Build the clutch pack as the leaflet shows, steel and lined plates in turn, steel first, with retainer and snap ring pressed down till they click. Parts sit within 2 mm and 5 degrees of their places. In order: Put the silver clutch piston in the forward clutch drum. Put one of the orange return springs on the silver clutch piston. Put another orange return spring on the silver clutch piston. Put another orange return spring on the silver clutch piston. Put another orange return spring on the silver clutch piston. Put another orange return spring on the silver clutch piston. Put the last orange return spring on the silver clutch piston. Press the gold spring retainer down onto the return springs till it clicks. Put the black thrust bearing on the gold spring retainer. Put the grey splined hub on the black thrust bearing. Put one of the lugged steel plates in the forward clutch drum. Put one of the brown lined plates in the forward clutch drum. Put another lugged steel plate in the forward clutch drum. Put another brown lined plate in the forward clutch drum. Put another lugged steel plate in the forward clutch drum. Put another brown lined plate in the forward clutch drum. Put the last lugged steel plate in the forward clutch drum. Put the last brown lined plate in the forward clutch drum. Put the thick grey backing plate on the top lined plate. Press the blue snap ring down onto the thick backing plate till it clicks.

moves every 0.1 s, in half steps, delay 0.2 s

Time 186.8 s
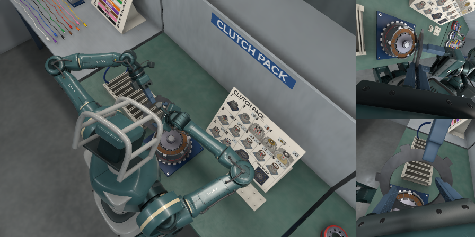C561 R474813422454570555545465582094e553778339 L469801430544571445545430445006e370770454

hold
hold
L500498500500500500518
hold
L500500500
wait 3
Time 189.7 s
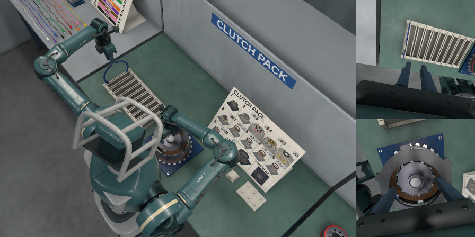C561 R487844408500600501577499563095e539771356 L410817502502600496563496423024e365757443

L498526504
hold
hold
hold
R499510502499502502500 L498522499502502501500
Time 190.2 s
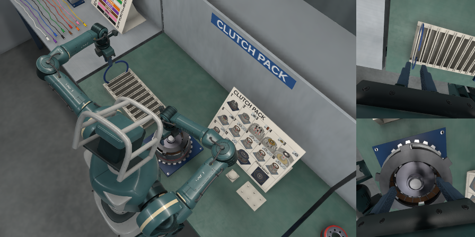C561 R487845407500600500577500563095e539771356 L408825505500600499563499423024e365759445

R499522502498502504500 L499542497
R497526501 L499552497
R498518499 L500546500
R500508500 L500528500
R500502500 L500510500
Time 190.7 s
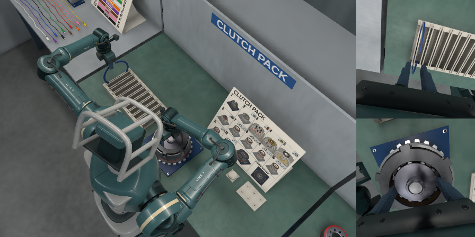C561 R487850408499600499578501562095e539774357 L407835505500600500563500422024e366760446

hold
hold
R500498500500500500490 L500500500500500500476
R500498500500500500490
R500498500500500500490
R500500500500500500487
